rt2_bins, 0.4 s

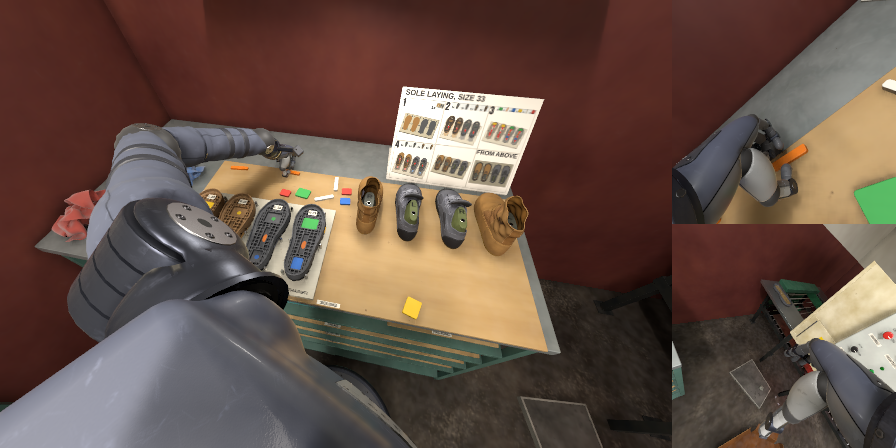R 422 -421 364, 0 0 -100, 91 -42 0, 96, tips 15 -12 123, 21 106 124, 4 106 125, -13 107 122, -28 104 102. L 485 669 20, 0 0 -100, -87 -50 0, 12, tips 17 -28 106, 17 -67 108, 6 -43 74, -10 -40 66, -22 -39 60. Base. Head 45 53. Camera 103 52 643, 42 42 -80, 70 -71 0

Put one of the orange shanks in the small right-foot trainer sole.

0 128 128 128 128 128 128 0 128 128 128 128 128 128 128 128 128 128 128 128 128 128 128 129 128 120 128 128 128 222 128 128 128 128 128 128 128 128 128 128 128 128 128 128 128 128 128 128 128 128
